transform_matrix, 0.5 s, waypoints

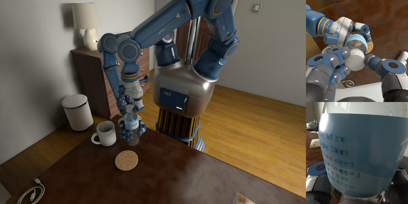R 538 -19 795, 64 77 0, 77 -64 0, 16, tips 0 -21 113, 15 18 114, -16 18 114. L 519 -37 923, 0 -1 -100, 24 97 -1, 22, tips 0 23 115, 17 -20 116, -18 -24 117. Camera 887 272 1271, -71 -41 -57, -51 86 2
right matrix: -0.001 0.770 0.638 0.538 -0.003 -0.638 0.770 -0.019 1.000 -0.001 0.003 0.795; gripper: 0.016; thumb: 0.000 -0.021 0.113; index: 0.015 0.018 0.114; middle: -0.016 0.018 0.114
left matrix: -0.971 0.238 -0.002 0.519 0.238 0.971 -0.008 -0.037 0.000 -0.009 -1.000 0.923; gripper: 0.022; thumb: 0.000 0.023 0.115; index: 0.017 -0.020 0.116; middle: -0.018 -0.024 0.117

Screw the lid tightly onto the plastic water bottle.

right matrix: 0.003 0.771 0.637 0.538 -0.001 -0.637 0.771 -0.019 1.000 -0.003 -0.001 0.796; gripper: 0.002; thumb: 0.000 -0.006 0.105; index: 0.015 0.008 0.109; middle: -0.015 0.009 0.110
left matrix: -0.464 0.886 -0.002 0.524 0.886 0.464 0.006 -0.037 0.007 0.001 -1.000 0.921; gripper: 0.007; thumb: 0.000 0.006 0.106; index: -0.002 -0.009 0.108; middle: 0.001 -0.005 0.104
